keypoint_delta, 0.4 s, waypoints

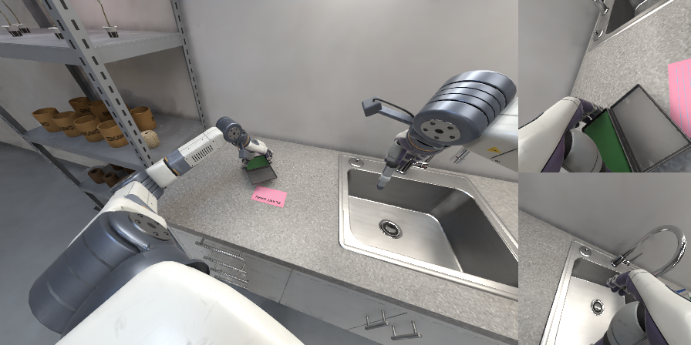R 317 293 315, 0 100 0, 62 0 78, 96, tips 15 -12 123, 21 106 124, 4 106 125, -13 107 122, -28 104 102. L -8 487 570, -5 99 15, -94 0 -35, 96, tips 15 16 122, 21 -108 123, 4 -106 124, -13 -106 121, -28 -100 105. Base. Camera 537, 0 69 73, 100 0 0

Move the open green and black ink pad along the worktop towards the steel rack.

R500500500 L428501483510500466470500521t500476505i500511504m500505500r500503500l500498499
